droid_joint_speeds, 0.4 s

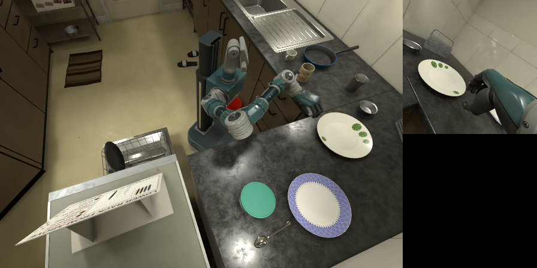R joints 129 28 -89 113 61 -87 85, 526 30 986, 52 1 -85, 85 2 52, 25, tips 16 27 125, 21 67 125, 4 67 125, -13 67 121, -28 70 110. Torso joints 366. Base. Camera 433 -730 1729, -30 38 -88, 78 63 1

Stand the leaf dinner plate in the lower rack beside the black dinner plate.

[0.00, 0.00, 0.00, 0.00, 0.00, 0.00, 0.00, 0.74, 0.000, 0.000, 0.000, 0.000, 0.000, 0.000, 0.000, 0.000, 0.000, 0.000, 0.000, 0.000, 0.000, 0.000, 0.000, 0.000, 0.077, 0.018, 0.234]
